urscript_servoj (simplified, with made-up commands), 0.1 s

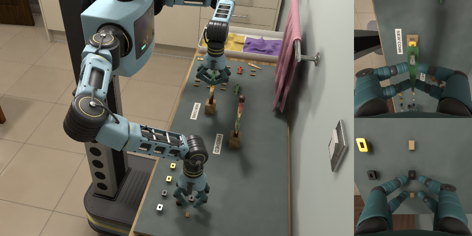R joints 85 80 -112 105 81 -64 24, 400 -403 48, 0 0 -100, 100 6 0, 20, tips 19 -18 130, 19 17 130, -19 17 130, -19 -17 130. L joints 85 28 -88 116 -95 91 91, 367 35 186, 0 0 -100, 100 5 0, 8, tips 19 12 108, 19 -13 108, -19 -9 109, -19 9 109. Torso joints 716. Base. Camera 527 -1064 976, -20 73 -66, 96 27 2
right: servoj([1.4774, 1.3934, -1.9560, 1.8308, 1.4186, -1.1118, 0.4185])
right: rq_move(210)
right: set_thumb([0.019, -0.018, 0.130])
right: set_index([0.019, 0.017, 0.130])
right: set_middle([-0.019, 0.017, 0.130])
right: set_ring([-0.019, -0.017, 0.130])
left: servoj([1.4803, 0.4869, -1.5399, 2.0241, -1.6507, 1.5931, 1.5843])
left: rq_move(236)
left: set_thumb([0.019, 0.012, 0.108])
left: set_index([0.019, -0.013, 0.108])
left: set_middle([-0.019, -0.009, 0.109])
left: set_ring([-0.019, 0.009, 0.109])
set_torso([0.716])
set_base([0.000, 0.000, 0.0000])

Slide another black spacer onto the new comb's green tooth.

right: servoj([1.4459, 1.3697, -1.9681, 1.8059, 1.4084, -1.0687, 0.4256])
right: rq_move(222)
right: set_thumb([0.019, -0.014, 0.129])
right: set_index([0.019, 0.011, 0.128])
right: set_middle([-0.019, 0.011, 0.128])
right: set_ring([-0.019, -0.011, 0.128])
left: servoj([1.4541, 0.4895, -1.5676, 2.0230, -1.6898, 1.5667, 1.5823])
left: rq_move(255)
left: set_thumb([0.019, 0.006, 0.104])
left: set_index([0.019, -0.004, 0.101])
left: set_middle([-0.019, -0.002, 0.104])
left: set_ring([-0.019, 0.002, 0.104])
set_base([0.000, 0.000, -0.0003])
